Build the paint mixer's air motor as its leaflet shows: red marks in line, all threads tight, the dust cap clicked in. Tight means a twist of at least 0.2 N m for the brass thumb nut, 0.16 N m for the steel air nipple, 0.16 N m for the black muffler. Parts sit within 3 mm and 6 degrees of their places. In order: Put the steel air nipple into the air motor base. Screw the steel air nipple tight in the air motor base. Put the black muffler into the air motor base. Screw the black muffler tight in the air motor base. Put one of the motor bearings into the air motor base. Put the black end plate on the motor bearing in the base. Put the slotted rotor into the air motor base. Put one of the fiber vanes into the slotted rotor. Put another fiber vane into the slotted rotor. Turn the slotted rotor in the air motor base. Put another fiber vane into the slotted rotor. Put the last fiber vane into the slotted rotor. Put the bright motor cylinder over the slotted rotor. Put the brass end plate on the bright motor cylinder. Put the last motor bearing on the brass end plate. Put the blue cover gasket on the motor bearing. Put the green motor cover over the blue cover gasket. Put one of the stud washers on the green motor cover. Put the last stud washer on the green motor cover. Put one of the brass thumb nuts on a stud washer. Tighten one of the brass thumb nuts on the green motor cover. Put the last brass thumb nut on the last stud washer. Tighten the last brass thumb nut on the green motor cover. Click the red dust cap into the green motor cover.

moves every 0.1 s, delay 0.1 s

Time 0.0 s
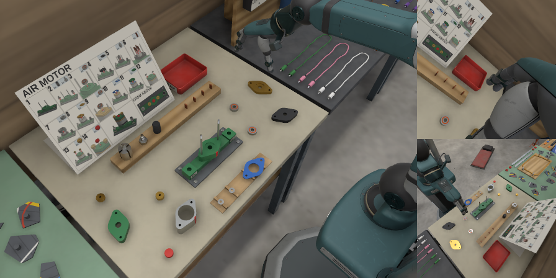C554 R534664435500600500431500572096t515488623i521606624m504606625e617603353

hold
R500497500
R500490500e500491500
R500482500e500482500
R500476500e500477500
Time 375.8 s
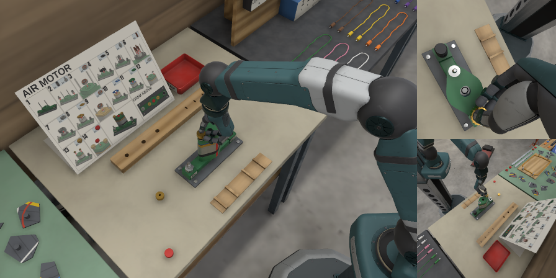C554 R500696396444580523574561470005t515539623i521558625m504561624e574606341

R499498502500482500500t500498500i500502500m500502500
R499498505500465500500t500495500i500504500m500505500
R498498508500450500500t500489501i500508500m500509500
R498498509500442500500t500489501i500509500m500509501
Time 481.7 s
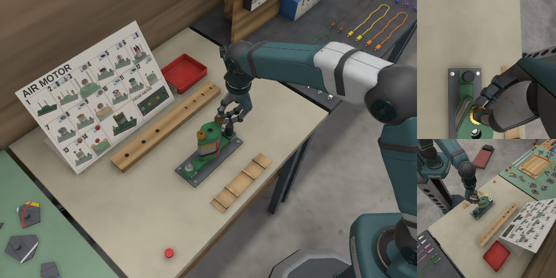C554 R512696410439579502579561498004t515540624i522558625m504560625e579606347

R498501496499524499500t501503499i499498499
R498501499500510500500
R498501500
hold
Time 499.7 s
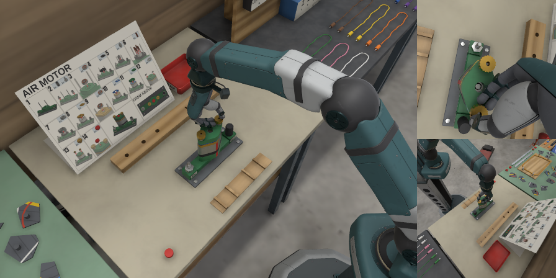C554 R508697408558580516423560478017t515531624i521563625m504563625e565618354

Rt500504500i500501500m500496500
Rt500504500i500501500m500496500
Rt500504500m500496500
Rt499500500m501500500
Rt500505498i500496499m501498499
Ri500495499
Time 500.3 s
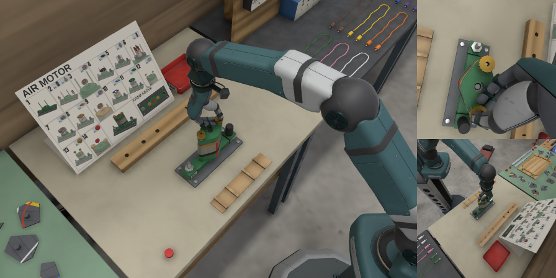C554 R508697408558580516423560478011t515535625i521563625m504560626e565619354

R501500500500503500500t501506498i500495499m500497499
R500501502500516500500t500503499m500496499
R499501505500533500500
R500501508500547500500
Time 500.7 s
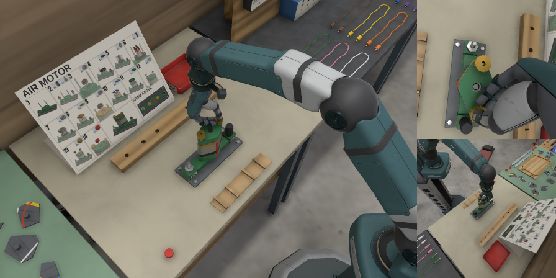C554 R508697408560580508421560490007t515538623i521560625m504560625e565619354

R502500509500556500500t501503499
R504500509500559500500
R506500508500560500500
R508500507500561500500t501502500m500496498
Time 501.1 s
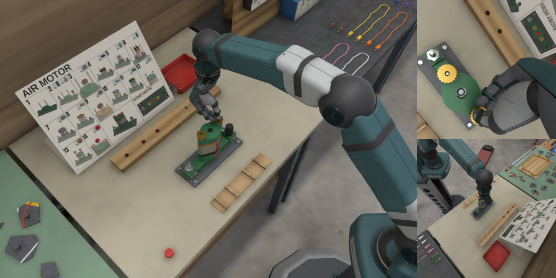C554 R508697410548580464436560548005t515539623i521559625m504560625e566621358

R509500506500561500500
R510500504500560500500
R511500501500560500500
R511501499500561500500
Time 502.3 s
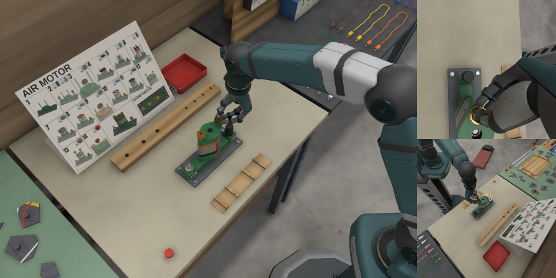C554 R512697410439579503579561497005t516539624i521559625m504559625e579606348

R497501493499545499500
R497501495499527499500
hold
R498501500500502500500
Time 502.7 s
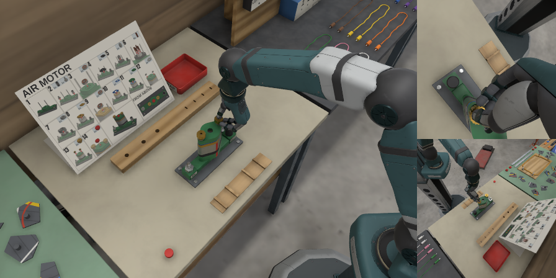C554 R512697409449580532567560457005t516539624i521559625m504559625e578605345

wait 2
R499500500t500501500i500499500m500498499
R499499500500498500500i500499500m500499500
R499499502500487500500t500499500i500501500m500501500
R499499503500473500500t500496500i500503500m500503500
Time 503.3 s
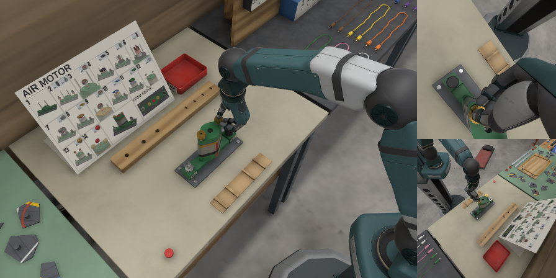C554 R512697409449580531568560459006t516539624i521560625m504559625e578605345

R499499505500459500500t500494500i500505500m500505500
R498499507500449500500t500483501i500516500m500514500
R497499507500444500500t499484501i499518500m500515500
R497499507500442501500i499514500m500510500
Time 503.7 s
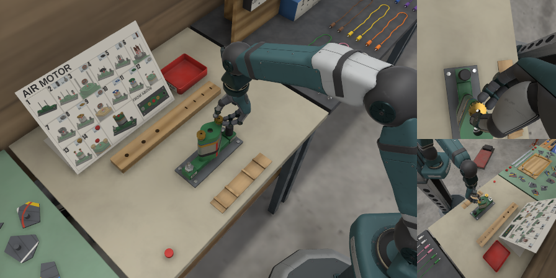C554 R511696410440580496580560505026t516529624i521570625m504569625e579606347

R496498506501442501500t499494500i500502500m500503500
R496498505501443501500t500497500i500496500
R496498503505446503500
R496498502509448505500
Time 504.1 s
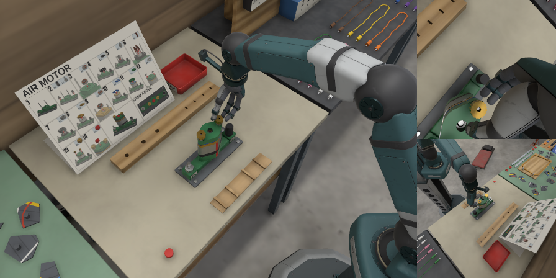C554 R511696410461580454551560562041t515520625i521576625m504575625e577609352

R496497500511449505500
R495498499512449503500
R494499498512448501500
R494499498512448499500
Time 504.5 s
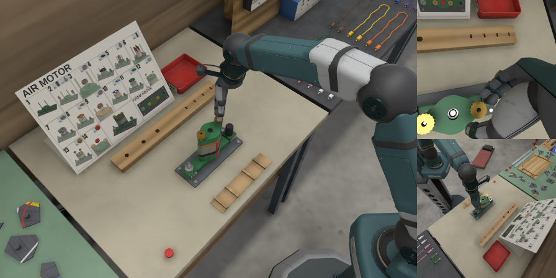C554 R510695410493586450491550586041t515519625i521575625m504575625e578608351

R496499497513449498500
R497500495514451498500
R498500494518456501500
R500501493522462504500
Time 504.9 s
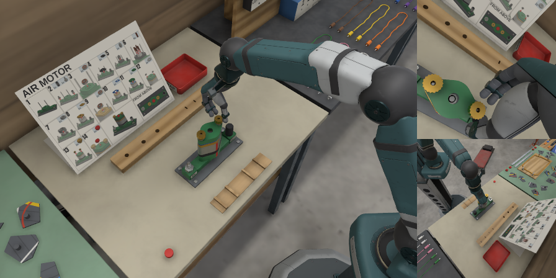C554 R510695410524594474435535567041t515519625i521575625m504575625e578607349

R502502493526468508500
R502504492527473510500
R501506493525480509500
R501506495520486507500t500506500i500495500m500495500
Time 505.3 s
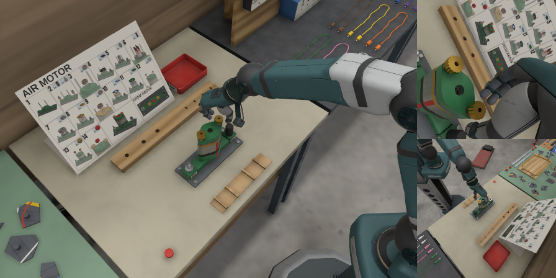C554 R510697409516597519409507540041t515519625i521575625m504575625e585600340

R501504498511493504500
Ri500495500m500495500
Rt500505500i500495500m500495500
R499500501500500500500t500505500i500495500m500495500
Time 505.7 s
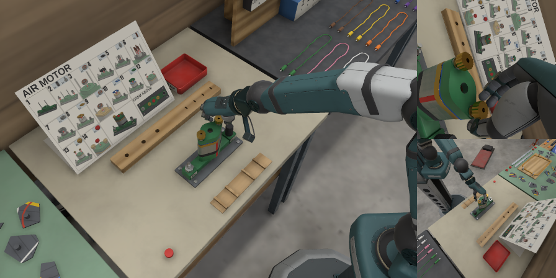C554 R510698409509594533405498532030t515525625i521570625m504570625e588598336

Ri500495500m500495500
R500500500t500505500i500495500m500495500
Rt499500500i500495500m500495500
R500500500499501500500i501500500m500495500
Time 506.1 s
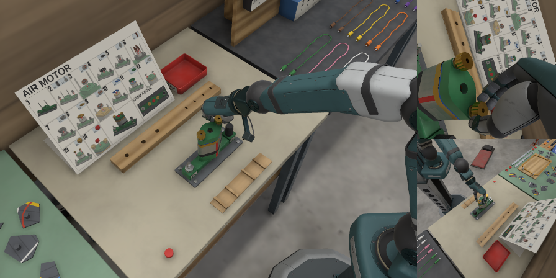C554 R510698409509594533405498532021t515529625i521565626m504564626e587598336

R500500501494507502500t501511497i500493498m500497499
R501500502489514505500t502523492i499486495m500494497
R501500503487518507500t503524492i499485495
R500499503486519507500t503521493i499487495
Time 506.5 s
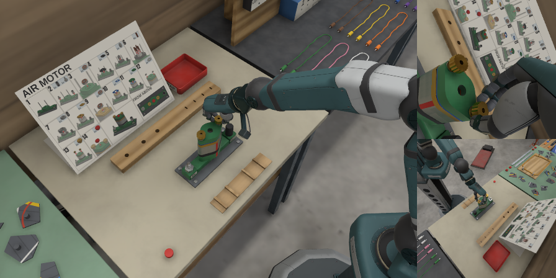C554 R510698409508597523410497544017t514531624i521564625m504562625e587598337

R500500504487520508500t504521493i499485495m501494497
R501500504488521509500t506523492i499485495m501493497
R502500503489521511500t507527490i499484494
R502500503489521511500t508529488i499482493m500492497
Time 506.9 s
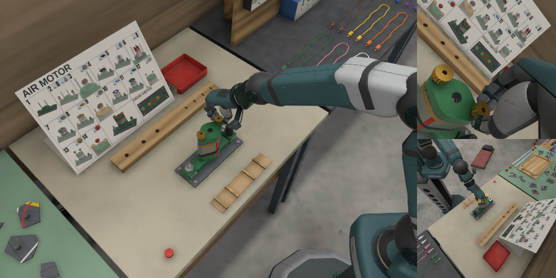C554 R510698409500600503426498568016t512531624i521563625m504562624e587599339

R503500502490521512500t508530488
R503500502491520513500
R503500502492520514500i499481493
R502500501492519515500
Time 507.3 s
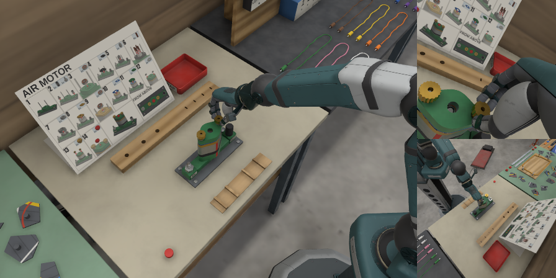C554 R510698409481598492450497586016t512531624i521563625m504561624e588598338

R503500501494518515500
R503500501495515514500t511529488
R502500501497509509500
hold
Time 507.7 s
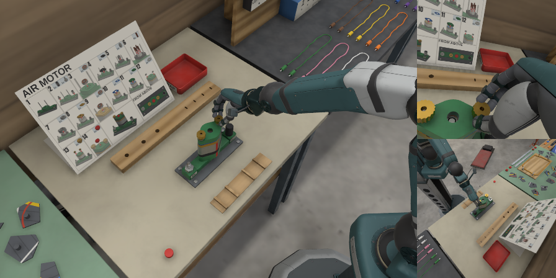C554 R510698409461592491472497596015t511532624i522563625m504562624e590598337

hold
R499499501500500500500t509522492i498485495m500494498
R499498501500499499500t503508498i499495498m500498499
R498498501503492492500t500499500i500501500m500501500
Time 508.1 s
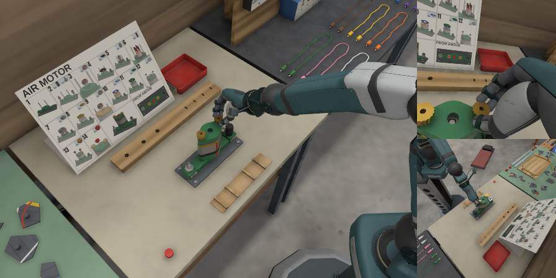C554 R510698409460591491473498596016t512531624i521563626m504562624e590597337

R496498501506483485500t500497500i501503500m500503500
R495497500510474480500t500496500i501505500m500505500
R495497498513469478500t502488500i500512500m500513501
R496498497516467480500t503488500i499509500m500510501
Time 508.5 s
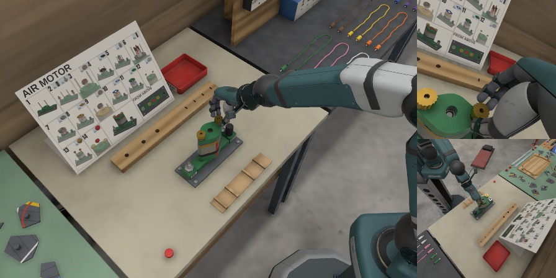C554 R510697410483598493448497585024t512527624i522567626m503565624e589598338

R497500496517467482500t503492500
R498502496516471485500t502499500
R499503496516475488500m501501500
R499503496515479492500
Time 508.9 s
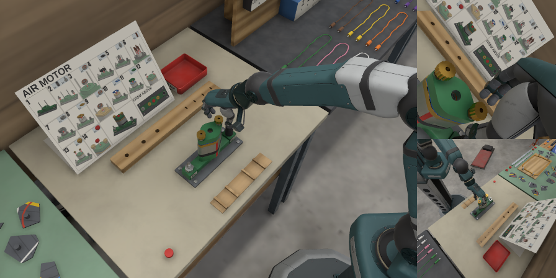C554 R510698409506599514416497554042t515518624i521575626m503574625e587599338

R499503497513483494500t500506500i500494500m500495500
R499502498508490496500t500505500m500495500
Rt500505500i500494500m500495500
Rt500504500i500494500m500495500
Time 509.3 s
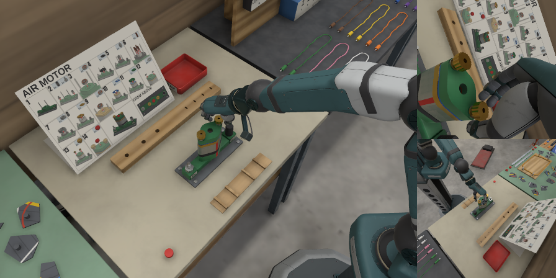C554 R510698409509595530406497535032t515523624i521570626m504570625e587598337

Rt500504500i500494500m500495500
Rt500504500i500494500m500495500
Rt500504500i500494500m500495500
Rt500504500i500499500m500495500
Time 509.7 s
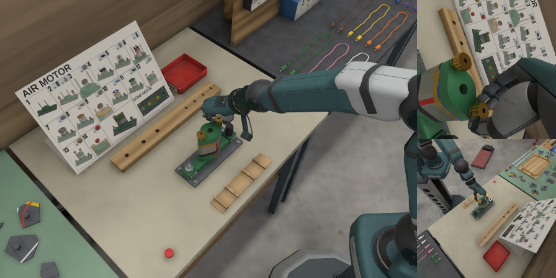C554 R510698409509595530406497535022t515527624i521564626m504565625e587598337

R501500500499501500500t500499500m500495500
R501500501495507502500t500499500m500495500
R501499502490514505500t500507498i500492498m500498499
R501499503487518507500t502520494i499484495m500494497
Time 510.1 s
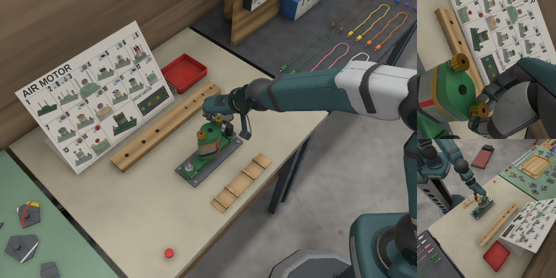C554 R510698409508597523410497544020t515527624i521563626m504561626e587599337

R501499503487520508500t503531489i499478492m501490495
R502499503487520509500t504532488i499477491m501489495
R502499503488520509500t505532487
R503499502489520510500t506529489i497481492
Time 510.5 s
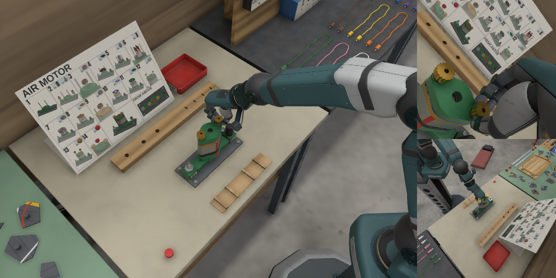C554 R510698409501600505424497565016t513529624i525559625m505561625e587599338

R503499502490520511500t506526491i494485494m500490496
R503499501491520512500t507527490i494484493m500489495
R504499502491520513500t508530488i496481492m500488495
R505500502492519513500t509531487i498480491m501487494
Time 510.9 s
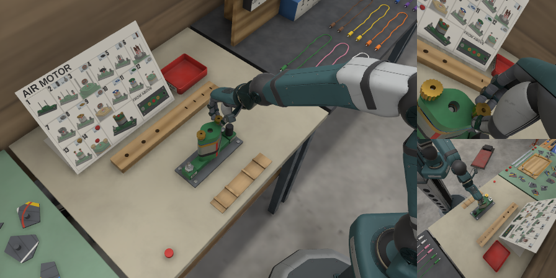C554 R510698409482598492449497586015t512530624i522559626m504562625e588598338

R505499501494516512500
R504499501497510508500
hold
Ri493479491
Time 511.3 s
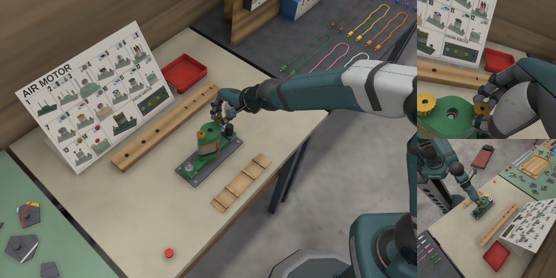C554 R510698409470595491463497593014t513531624i526559625m505562625e589598338

R500498501500500500500
Rt510530488i495478490
R502499500t507524492i502480493m500491497
R500498499t500509498i505492498m500499500
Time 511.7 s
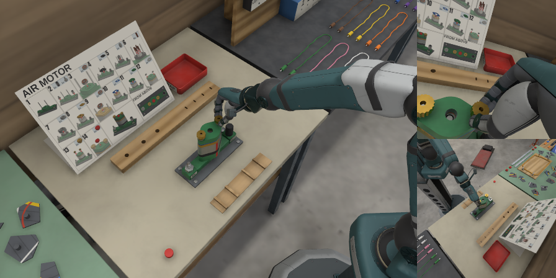C554 R510698410470595491463497593016t516529624i515562626m504559624e589598338

R500497499500499499500t497500499i504501500m500503500
R498496499503492494500t497498500i501503500m500506501
R496496498507484488500t498496499i500504499m500507500
R496498498510476484500t500488499i501514498m500515500
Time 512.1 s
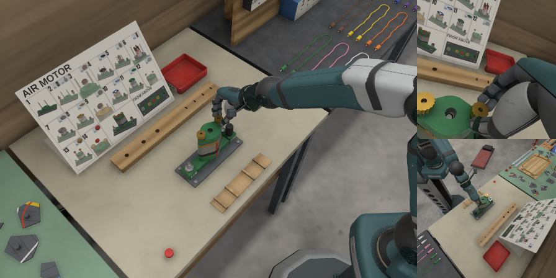C554 R510697410475597491456497590022t514527624i520565627m504563625e589598338

R496499498512472482500t501489500i501514498m500511500
R497500497514471483500t501494500i501508499
R497500496515471485500i501500500m500501500
R498501496515474488500
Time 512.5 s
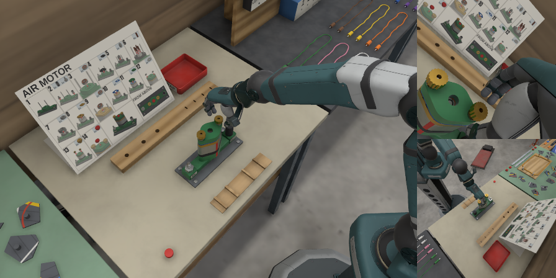C554 R510697409501600505425497566044t514518624i521578625m504575625e588599338

R499501497514478491500t501501501
R499502497513482493500
R499503497511485495500t501505500i500496500m500496500
R500502498507492497500t500505500
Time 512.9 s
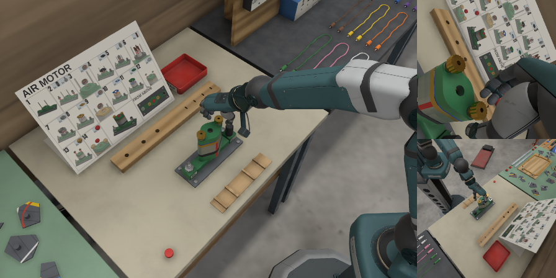C554 R510698409509596526408498540041t515519625i521575625m504575625e587598337

R500501500t500505500i500496500m500496500
R500500500500500500500t500504500i500496500m500496500
Rt500504500i500496500m500496500
Rt500504500i500496500m500496500
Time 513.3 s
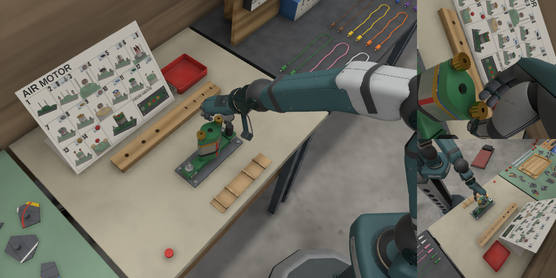C554 R510698409509595530406498535030t515524624i521570625m504569625e587598337

Rt500504500i500496500m500496500
Rt500504500i500496500m500496500
Rt500504500i500496500m500496500
Rt500499500i500496500m500496500
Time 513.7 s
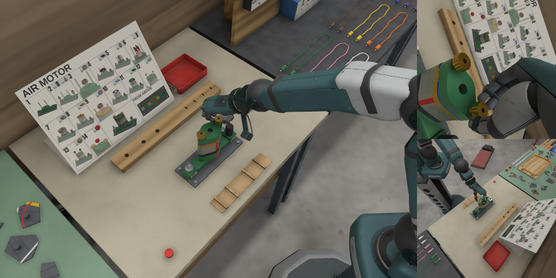C554 R510698409509595530407498535021t515529625i521565625m504564625e587598337

R500500500499501501500t500501500i500501500m500501500
R501500502495507503500t501512497i500493498m500497499
R502499503489514505500t502525491i499486495m500494497
R501499503486519507500t503532487i499480493m500490496
R500499504486520508500i499480492
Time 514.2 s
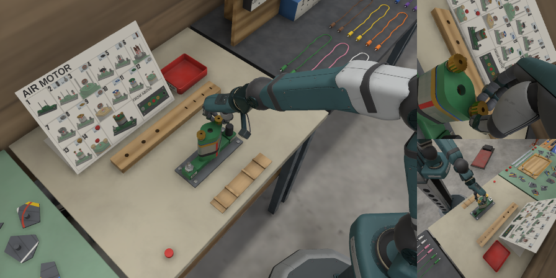C554 R510698409508597522411497545017t515531624i521565625m504563625e587598337

R501498504487521509500i499479492m501491496
R502498503488521510500t507530487m501491497
R502499503489521512500
R503499503490522513500t510530487i497482493
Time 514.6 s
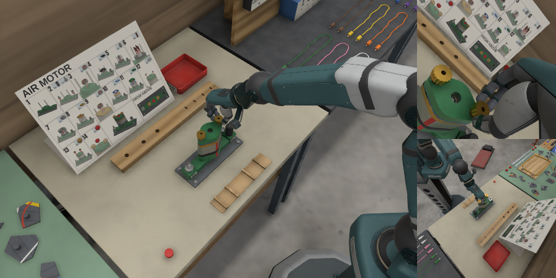C554 R510698409499600502428498569015t511532624i523562625m504562624e587599338

R503499503491521513500
R503500503491521514500
R504500502492519514500t513530487
R504500502494517513500
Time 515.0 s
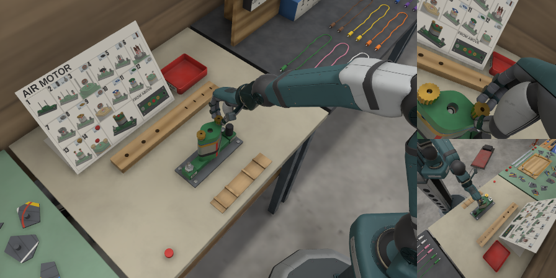C554 R510698409479598492452497588015t509532623i521562625m504562625e589598338

R503500501496510508500
R502500501t515530487i499481492m500490496
hold
hold
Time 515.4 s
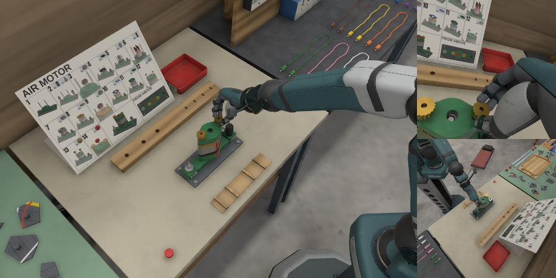C554 R510698409467594490466498594015t509532623i521563625m504562625e590598337

Rt508516495i499490496m500495498
Rt499500500i499500500m501500500
Rt499498500i499502500m500502500
Rt500496500i499504500m500504500
Rt502489500i500510500m500511500
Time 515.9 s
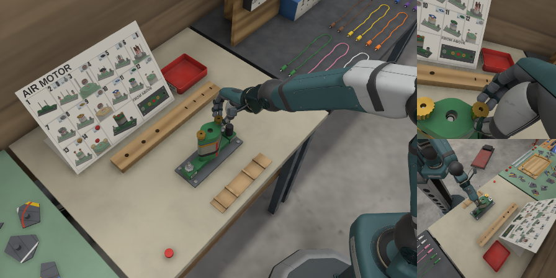C554 R511698410467594490466498594019t509530624i521565625m504563625e590598337

Rt505486500i500513500m500512501
Rt505490500i500508500m500508500
Rt504497500i500502500m500503500
hold
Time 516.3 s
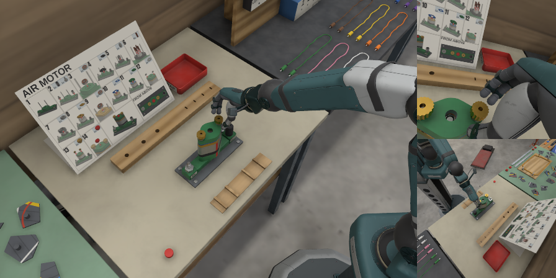C554 R511698410467594490466498594043t513517624i521576625m504575625e590598337

hold
hold
hold
Rt501498500i500502500m500502500
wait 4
R498500499503492494500t500501500i500499500
R496500499506484488500
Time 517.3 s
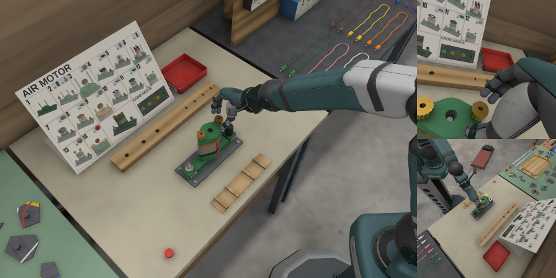C554 R511698410467594490466498594045t515517624i521577625m504577625e590598337

R495499498509477483500t500505500i500497500m500499500
R496498497511473482500t500500501i500499500m500501500
R496498496514471483500t500506500i500496500m500498500
R496499496515472485500t500499500i500499500m500501500
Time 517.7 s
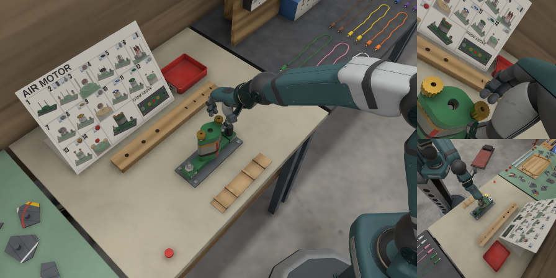C554 R510698409493600497436497577041t515519624i521575625m504577625e588598338

R497501497513477488500t500504500i500497500m500498500
R498503497510482492500t500503500i500495500m500496500
R499502498506490496500
Rt500504500i500495500m500496500
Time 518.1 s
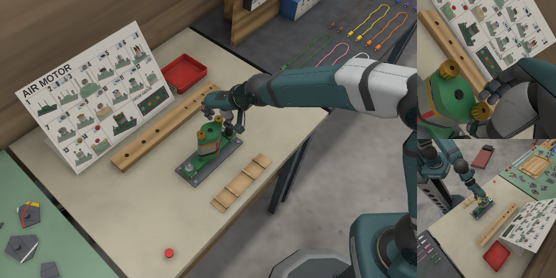C554 R510698409506599514415498553034t516523624i521570625m504574625e587599338

Ri500495500m500496500
R500500500500500500500t499503500i500495500m500496500
Rt499503500i500495500m500496500
Rt500504500i500495500m500496500
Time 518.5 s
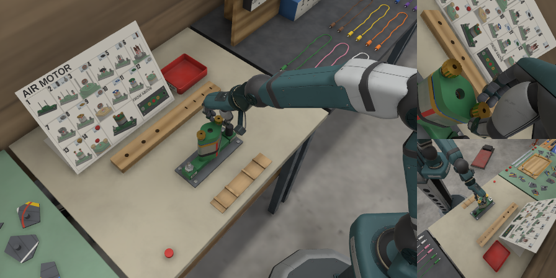C554 R510698409506599515415497552025t515526624i521565625m504569625e587599338

Rt500504500i500499500m500496500
Rt500504500m500496500
Rt500499500m500496500
R500500500499501500500t500500499i500498499m500501500
